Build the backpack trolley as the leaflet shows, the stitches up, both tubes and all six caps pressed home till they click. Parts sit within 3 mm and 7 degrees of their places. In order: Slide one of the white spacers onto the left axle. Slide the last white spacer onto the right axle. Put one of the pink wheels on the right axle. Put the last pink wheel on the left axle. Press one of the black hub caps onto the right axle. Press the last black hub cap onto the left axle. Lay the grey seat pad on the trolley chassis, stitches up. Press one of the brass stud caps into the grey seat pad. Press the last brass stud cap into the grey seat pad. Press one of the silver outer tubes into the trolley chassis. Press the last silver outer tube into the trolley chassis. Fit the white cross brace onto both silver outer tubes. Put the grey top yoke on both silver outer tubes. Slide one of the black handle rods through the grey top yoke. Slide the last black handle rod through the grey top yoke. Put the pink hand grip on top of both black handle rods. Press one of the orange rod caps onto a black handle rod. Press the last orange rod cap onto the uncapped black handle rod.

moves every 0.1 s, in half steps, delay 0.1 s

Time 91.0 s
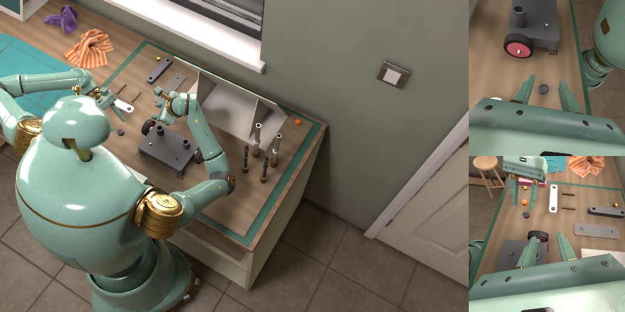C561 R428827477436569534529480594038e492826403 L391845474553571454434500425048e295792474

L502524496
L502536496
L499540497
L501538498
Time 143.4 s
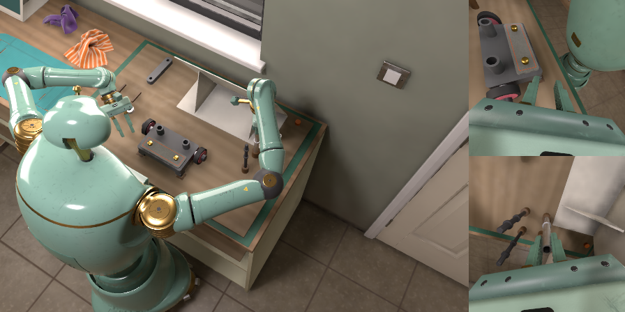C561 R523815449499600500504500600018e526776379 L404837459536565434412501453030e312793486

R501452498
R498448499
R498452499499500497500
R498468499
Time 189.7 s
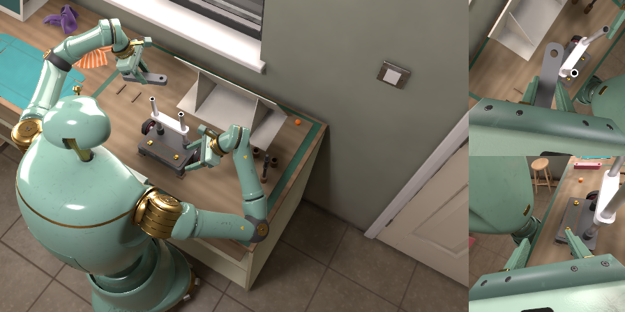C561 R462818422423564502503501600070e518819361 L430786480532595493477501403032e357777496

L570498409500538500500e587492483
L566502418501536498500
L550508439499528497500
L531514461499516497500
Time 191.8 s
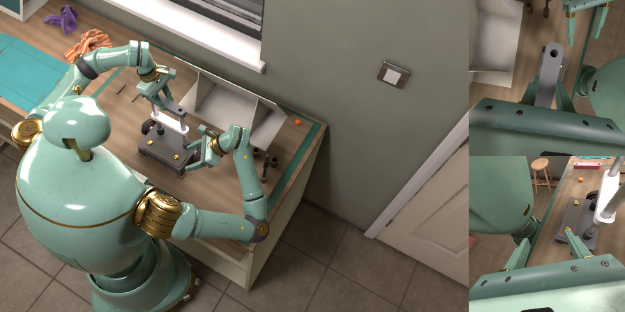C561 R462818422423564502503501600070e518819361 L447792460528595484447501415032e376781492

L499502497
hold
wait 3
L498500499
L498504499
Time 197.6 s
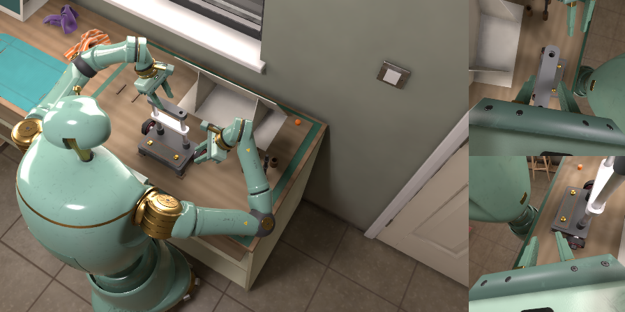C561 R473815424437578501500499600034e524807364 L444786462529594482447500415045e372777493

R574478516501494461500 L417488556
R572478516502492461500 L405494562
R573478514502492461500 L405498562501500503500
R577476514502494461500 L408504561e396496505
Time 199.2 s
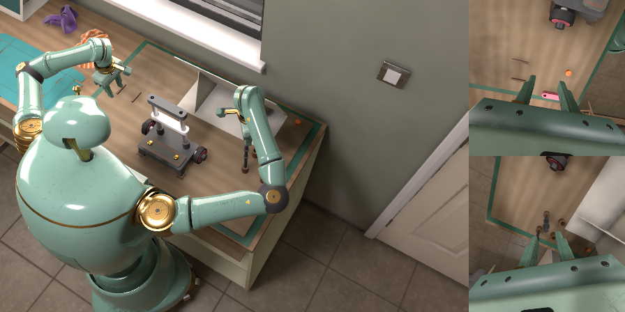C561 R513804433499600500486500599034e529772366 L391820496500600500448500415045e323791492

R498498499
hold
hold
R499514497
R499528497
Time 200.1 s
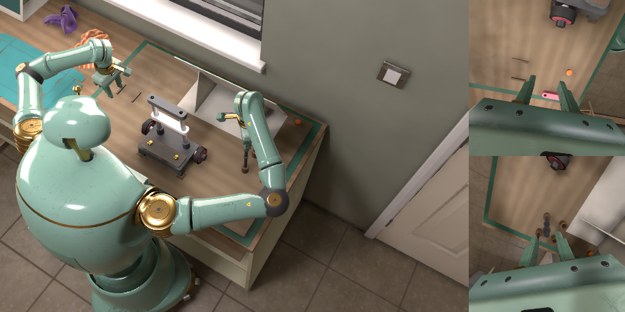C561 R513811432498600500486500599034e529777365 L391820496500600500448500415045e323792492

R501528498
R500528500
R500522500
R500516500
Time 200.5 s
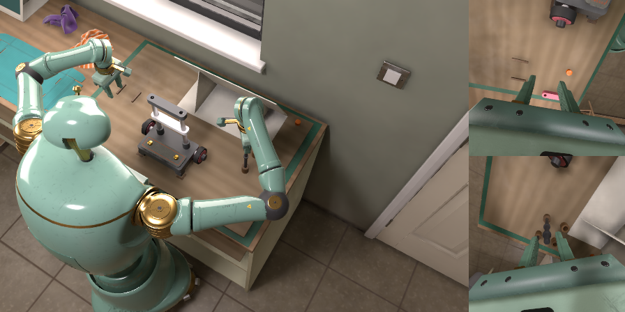C561 R513818432498600500486500599034e529780364 L391820496500600500448500415045e323792492

hold
R498502499
hold
R498500499500500500466
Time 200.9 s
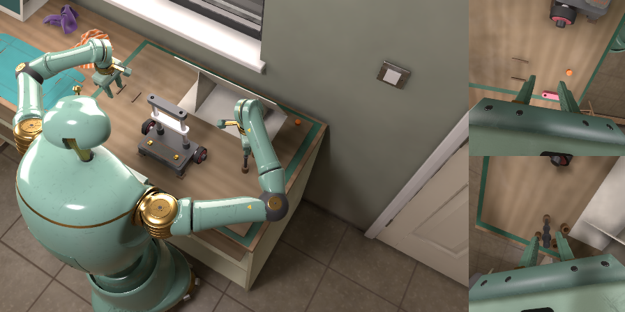C561 R513819432498600500486500599034e529781364 L391820496500600500448500415045e323792492

hold
hold
R501498498
R501494498
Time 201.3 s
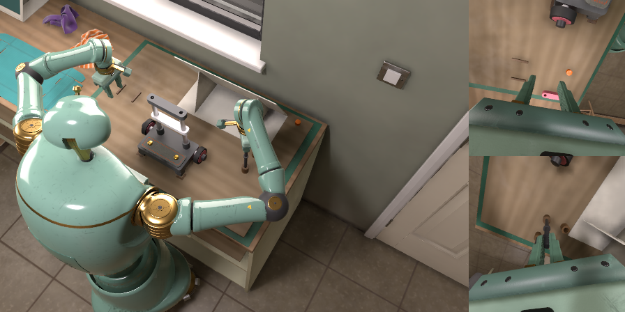C561 R513819432498600500486500599011e529781364 L391820496500600500448500415045e323792492

R501484498
R498470499
R498458499
R499452497
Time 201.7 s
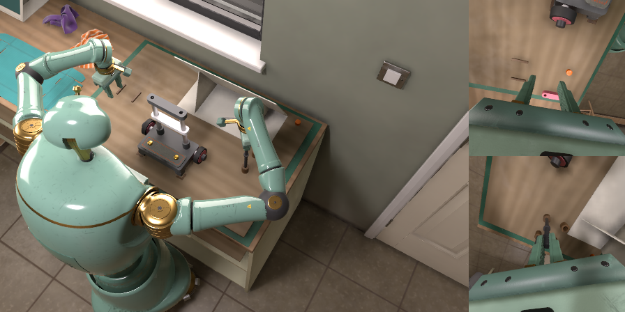C561 R513814432498600500486500599011e529778365 L391820496500600500448500415045e323792492

R501450498
R501460498
hold
R498494499
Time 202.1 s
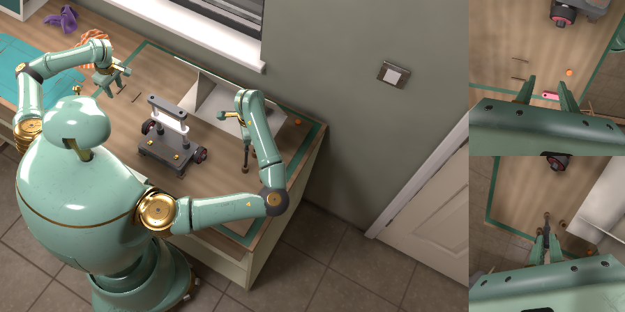C561 R513806432498600500486500599011e529774365 L391820496500600501448500415045e323791492

hold
hold
R490478502
R481454507500498500500
R467426514e489446528
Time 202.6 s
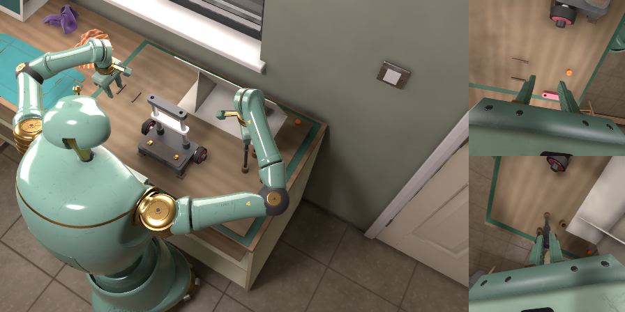C561 R512803432498600500486500599011e528771367 L391820496500600500448500415045e323792492

R459408517500496500500e483428532
R456396519500494500500e476416533 Le498500499
R456394519e469412530
R457394518500496500500e461410526
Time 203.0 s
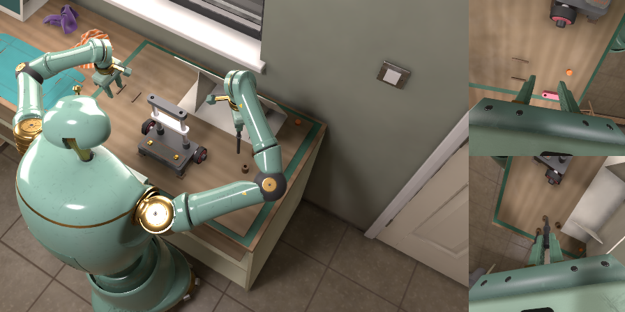C561 R504784436498600500483500599011e523754374 L391820496500600501448500415045e323791492

R457394518500496500500e453408525
R457394518501496498500e446408517
R456398519501496498500e437410517
R448410522502494501500e436424524
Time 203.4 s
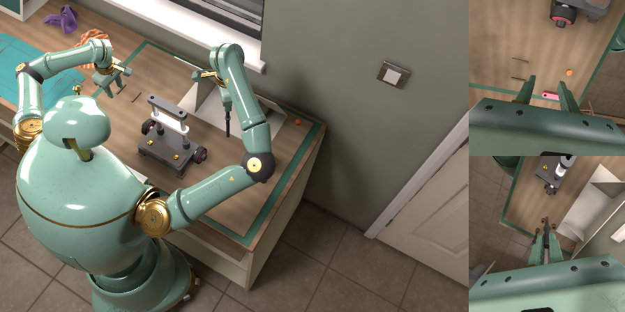C561 R496765440499600499481500598011e516740377 L391820496499600500448500415045e323791492

R441422528
R430440534500496500500
R417456537500496500500
R404476542500494500500
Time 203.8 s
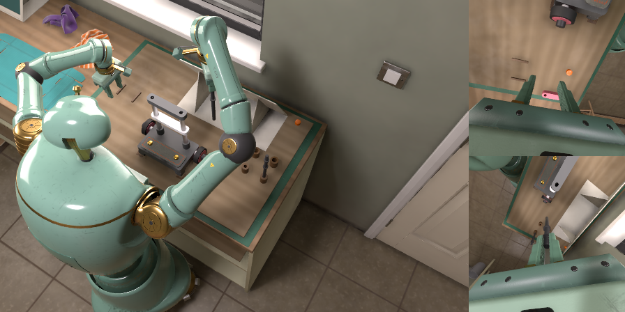C561 R481748446498600499477500597011e498724386 L391820496499600501448500415045e323791492

R398490545
R394498544502496501500
R393498541502496501500
R391500540502494501500
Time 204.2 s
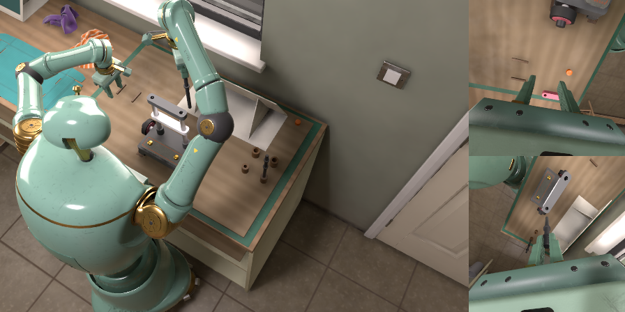C561 R460745455499600499474500597011e485722398 L391820496499600501448500415045e323791492

R392502543
R395502542502496501500
R405504538502496501500
R430508527
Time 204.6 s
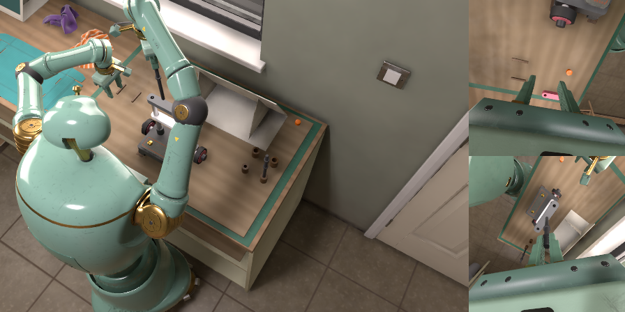C561 R438746464498600499471500596011e466723408 L391820496499600500448500415045e323791492

R459514518
R483516508
R495512502500498500500
R500506500
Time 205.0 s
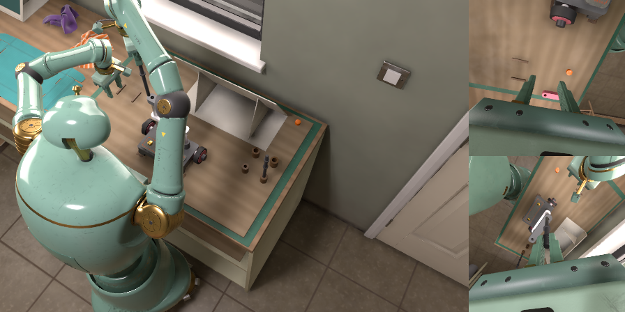C561 R430748467498600500470500595011e462725411 L391820496500600501448500415045e323791492

hold
hold
hold
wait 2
R508504502499500502500
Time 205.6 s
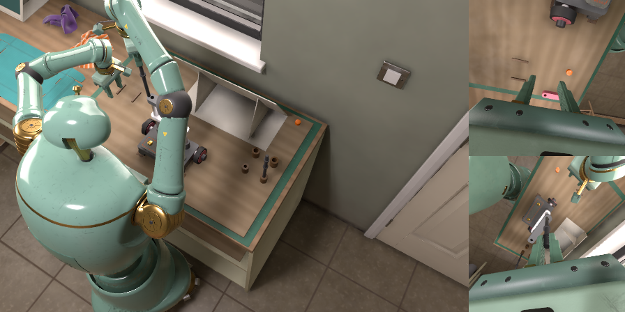C561 R430749467499600500469500595011e463725411 L391820496500600500448500415045e323791492

R515512505
R514516504
R505516503
R500516500e516516509
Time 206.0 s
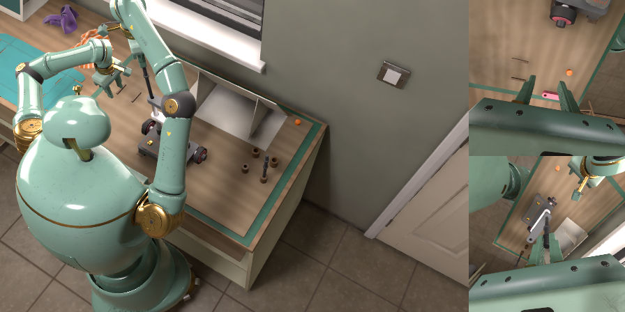C561 R432752468498600499469500595011e466727412 L391820496500600500448500415045e323791492

R499514497
R501512498
R500508500
R498504499
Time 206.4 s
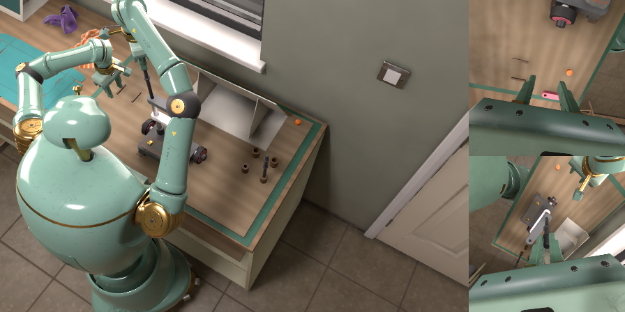C561 R432755468498600499469500595011e469729413 L391820496500600500448500415045e323791492

hold
hold
R499510497499500502500
R499522497
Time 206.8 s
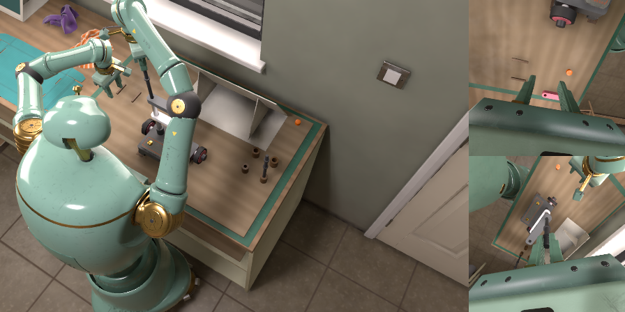C561 R432756468498600499469500595011e469730414 L391820496500600501448500415045e323791492

R499538497
R499552497
R498558499
R500558500
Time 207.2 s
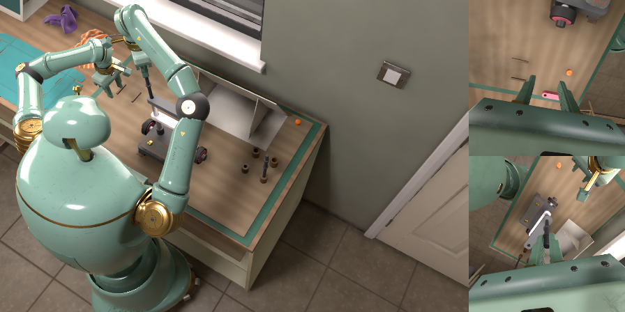C561 R432766468497600499469500595011e476736416 L391820496500600500448500415045e323792492

R500556500
R500550500
R499540497
R499530497
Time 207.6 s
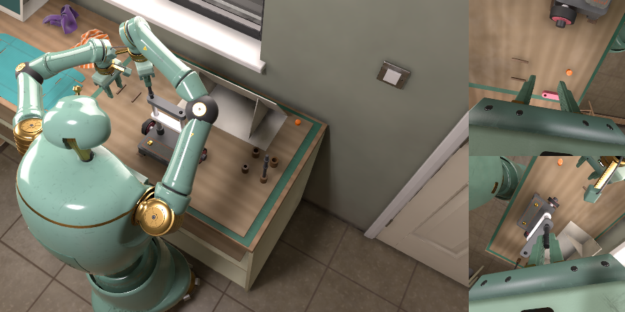C561 R432777468497600499469500595011e480744419 L391820496500600500448500415045e323792492

R499518497
R501510498
hold
hold
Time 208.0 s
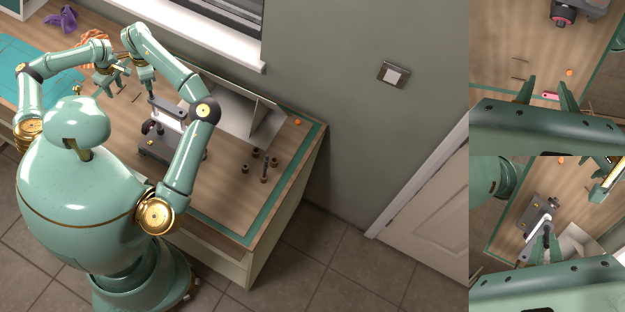C561 R432780468497600499469500595011e481746419 L391820496500600501448500415045e323791492

R500500500500500500514
R500500500500500500513
hold
R499498497
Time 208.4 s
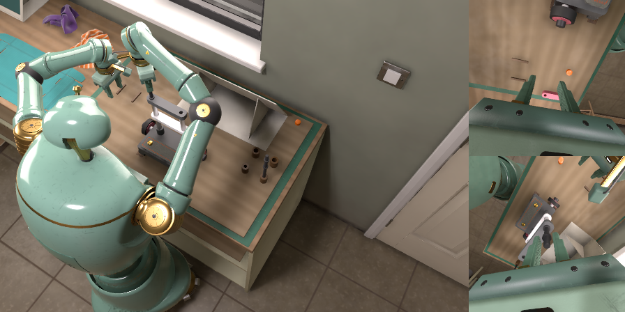C561 R432780468497600499469500595024e481746420 L391820496500600500448500415045e323792492

R499496497
R499484497
R501468498
R504450495
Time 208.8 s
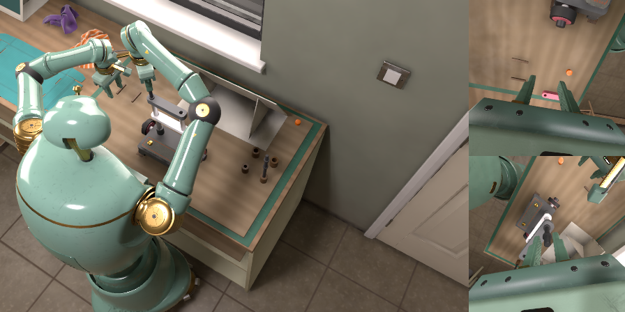C561 R432777468497600499469500595024e480743419 L391820496500600500448500415045e323791492

R513444491501502498500
R533462480501504498500
R557488471500506500500
R578514463500508500500e576520469
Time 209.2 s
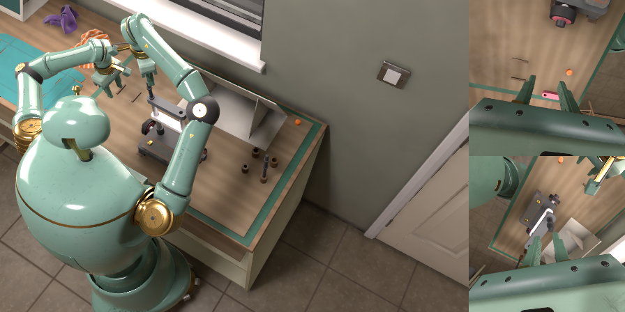C561 R439769465498600499472500596024e484738414 L391820496500600500448500415045e323792492

R593530457498510499510
R596536454498510499500
R595536451498510499500
R595536451500510500500
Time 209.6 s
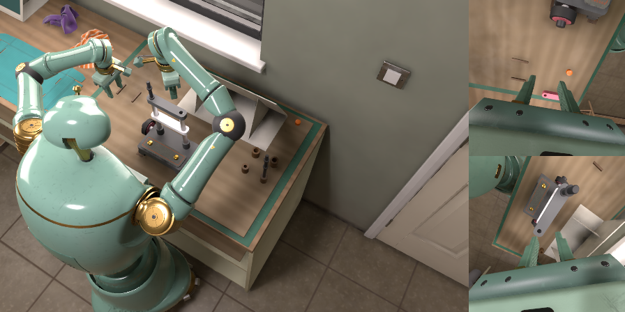C561 R458776456498600499478500598034e503745404 L391820496500600500448500415045e323792492

R597536452501510498500
R598536450499510497500
R593536450498510499500
R593536450498510499500
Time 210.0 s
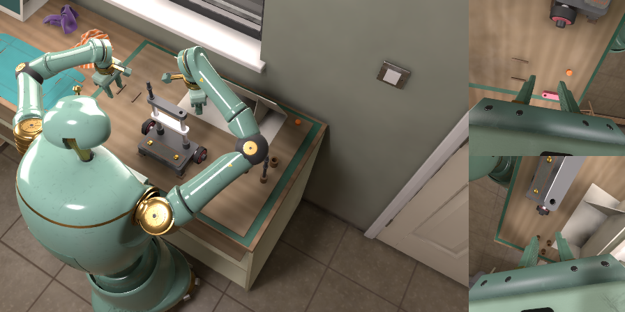C561 R478784446498600500486500599034e517751389 L391820496500600500448500415045e323792492

R594536453498510499500
R598536455499510497500
R597536457499510497500
R597536457500510500500
